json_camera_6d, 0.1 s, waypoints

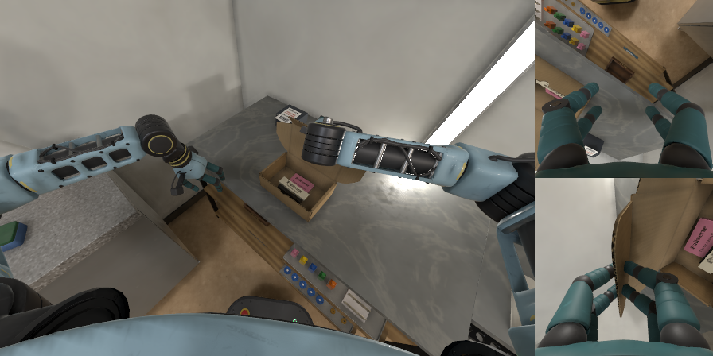R 154 -123 543, 25 -28 93, -41 84 36, 0, tips 18 -6 131, 19 6 129, -19 3 129, -19 -10 131. L -182 15 582, 23 47 85, -97 1 25, 64, tips 19 40 131, 19 -41 131, -19 -40 131, -19 40 131. Base. Head 7 53. Camera 619, 0 -61 -80
{"right": {"position": [0.154, -0.123, 0.543], "rotation": [0.878, 0.470, -0.093, -0.410, 0.836, 0.364], "gripper": 0.000, "thumb": [0.018, -0.006, 0.131], "index": [0.019, 0.006, 0.129], "middle": [-0.019, 0.003, 0.129], "ring": [-0.019, -0.010, 0.131]}, "left": {"position": [-0.182, 0.015, 0.582], "rotation": [-0.114, 0.883, -0.455, -0.968, 0.005, 0.252], "gripper": 0.064, "thumb": [0.019, 0.040, 0.131], "index": [0.019, -0.041, 0.131], "middle": [-0.019, -0.040, 0.131], "ring": [-0.019, 0.040, 0.131]}, "base": [0.000, 0.000, 0.000], "head": [0.120, 0.920]}

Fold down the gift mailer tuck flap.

{"right": {"position": [0.148, -0.104, 0.558], "rotation": [0.909, 0.392, -0.141, -0.253, 0.787, 0.562], "gripper": 0.000, "thumb": [0.018, 0.017, 0.117], "index": [0.019, -0.022, 0.110], "middle": [-0.019, -0.021, 0.114], "ring": [-0.019, 0.021, 0.110]}, "left": {"position": [-0.181, 0.015, 0.582], "rotation": [-0.115, 0.881, -0.458, -0.969, 0.003, 0.249], "gripper": 0.064, "thumb": [0.019, 0.040, 0.130], "index": [0.019, -0.040, 0.131], "middle": [-0.019, -0.040, 0.131], "ring": [-0.019, 0.040, 0.131]}, "base": [0.000, 0.000, 0.001], "head": [0.122, 0.920]}
